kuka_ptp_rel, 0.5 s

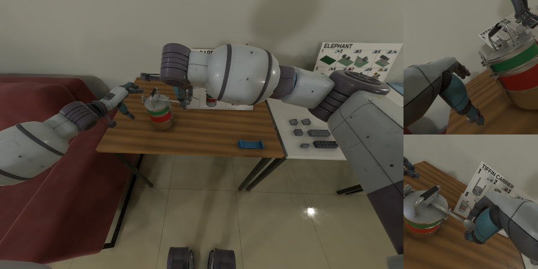R joints 109 21 -82 113 41 -98 89, 694 101 162, 3 1 -100, 100 -8 3, 32, tips 21 32 153, 30 83 155, 6 85 155. L joints 38 66 -18 115 27 -23 39, 745 370 94, 55 -16 -82, -79 22 -57, 119, tips 22 14 151, 29 -128 154, 5 -130 155. Torso joints 379. Base. Head 3 54. Camera 226 4 560, 59 3 -81, 5 -100 0

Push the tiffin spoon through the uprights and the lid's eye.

R: GRIP(25.9)
R: SET_thumb({thumb_x 0.1, thumb_y -1.8, thumb_z 0.1})
R: SET_index({index_x 0.0, index_y 0.0, index_z 0.1})
R: SET_middle({middle_x 0.0, middle_y -7.6, middle_z 0.0})
